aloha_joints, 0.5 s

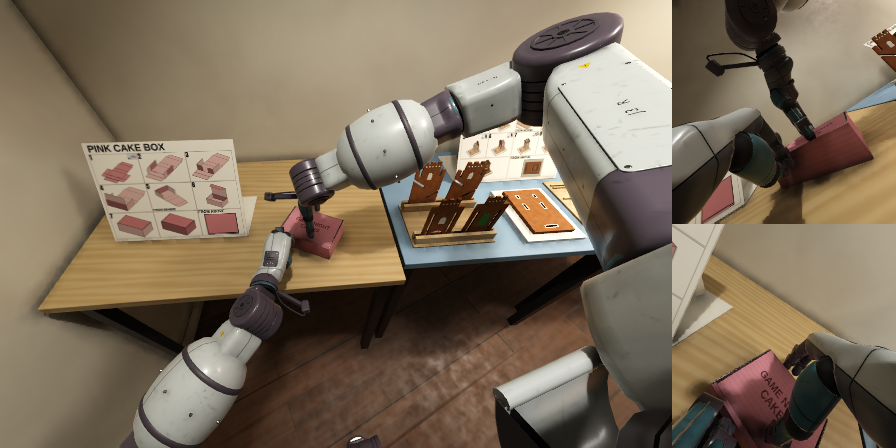R joints 112 37 -122 113 47 -69 109, 662 -112 67, -6 2 -100, 96 -29 -6, 94, tips 21 0 152, 30 114 155, 6 114 154. L joints 23 29 -47 121 -35 -41 60, 603 -23 48, 67 -23 -71, -67 23 -71, 0, tips 18 -55 152, 31 -62 154, 6 -65 154. Torso joints 530. Base. Camera 149 -24 642, 62 -20 -76, -31 -95 0
[0.404, 0.509, -0.815, 2.103, -0.617, -0.714, 1.045, 0.00, 0.018, -0.055, 0.152, 0.031, -0.062, 0.154, 0.006, -0.065, 0.154, 1.950, 0.641, -2.134, 1.978, 0.820, -1.199, 1.906, 0.79, 0.021, 0.000, 0.152, 0.030, 0.114, 0.155, 0.006, 0.114, 0.154, 0.530, 0.000, 0.000, 0.000]

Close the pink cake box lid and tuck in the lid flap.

[0.403, 0.509, -0.814, 2.105, -0.618, -0.714, 1.045, 0.00, 0.023, -0.067, 0.147, 0.029, -0.054, 0.151, 0.006, -0.060, 0.152, 1.948, 0.642, -2.131, 1.982, 0.814, -1.204, 1.910, 0.74, 0.021, 0.002, 0.154, 0.031, 0.108, 0.156, 0.006, 0.114, 0.154, 0.530, 0.000, 0.000, 0.000]
